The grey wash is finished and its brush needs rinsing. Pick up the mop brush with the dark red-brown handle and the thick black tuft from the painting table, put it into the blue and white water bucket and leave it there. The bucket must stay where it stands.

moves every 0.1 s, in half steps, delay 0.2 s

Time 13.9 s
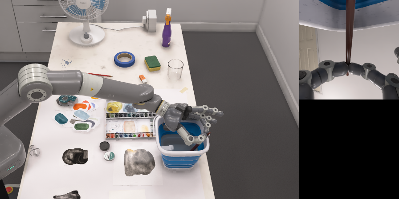C543 R565762486588530463542488590000t500486658i530595676m500508661r470594676e419702484

hold
R500502500
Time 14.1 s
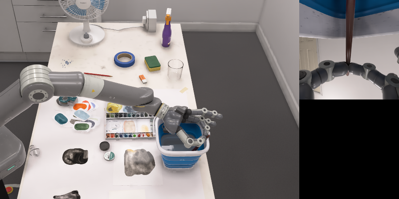C543 R565764486588530463542489590000t500486658i530595676m500508661r470594676e420703484

hold
Rt500506496
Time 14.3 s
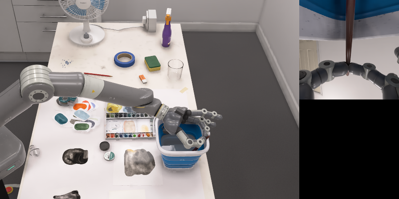C543 R565765486588530463542489590000t500486658i530595676m500508661r470594676e420703484

R498498500t500503499m500494497
R496496502t500499500m500501500
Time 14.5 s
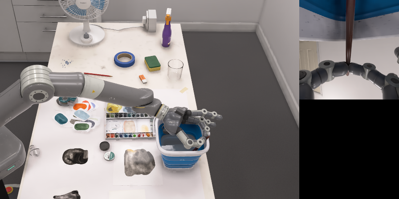C543 R565765486588530463542489590000t500486658i530595676m500508661r470594676e420703484

R496496502t500498500m500502500
R496498502t500497500m500503500
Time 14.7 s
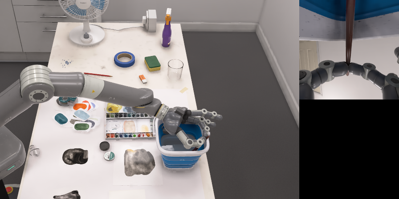C543 R565764486588530463542489590000t500486659i530595676m500508661r470594676e419702484

R496500500t500494500i500507497m500508500r500507497
R494498500t500486501i500517491m500515500r500516492
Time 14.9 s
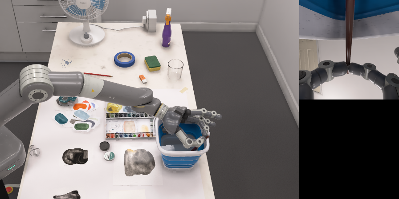C543 R564764487588530463542489590002t500484659i530595676m500510661r470594676e419702484

R492494502t500480502i500517490m500522500r500522488
R488488505t500479507i500514490m500525510r500519488
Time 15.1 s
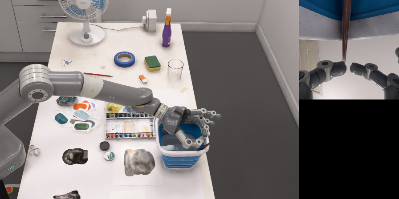C543 R564764487588531463542489590014t500480659i530603673m500516661r470601673e419702484

R480480509t500473516i500512491m500526517r500514490
R471474513t500474514i500512491m500521513r500506495
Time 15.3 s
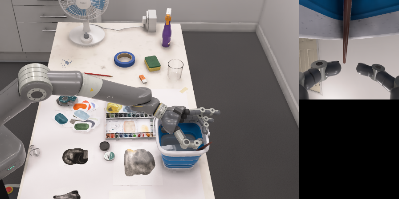C543 R562763487588530463542489590042t500467661i530612667m500532664r470616664e418701484

R463462514t500473509m500520506r500505496
R457452514t500474503i500504496m500526502r500503497
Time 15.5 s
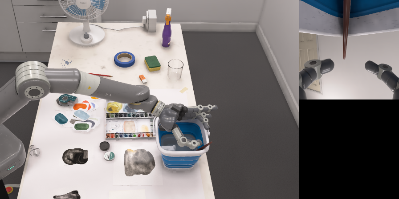C543 R559760489588530463542489590075t500450673i530620661m500548676r470621660e415698485

R453442518t500471501i500502498m500529502r500502498
R451438522t500473500m500529501r500503497
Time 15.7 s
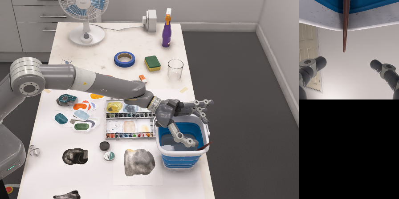C543 R555755490588530463542489590103t500435676i530623658m500561678r470622659e410693485

R455438522r500504496
R461440516t500491499m500508499
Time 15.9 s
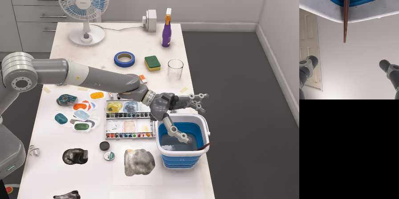C543 R549748493588530463541489590143t500416677i530624657m500582679r470622660e405689485

R469450513t500496499r500504496
R478462509t500499500r500503497
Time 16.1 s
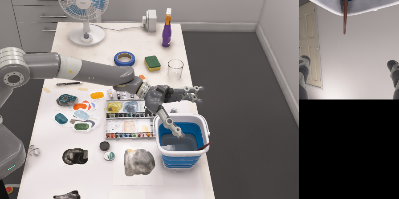C543 R544740495588530463542489590152t500408676i530625657m500590678r470622660e400685485

R488476505
hold
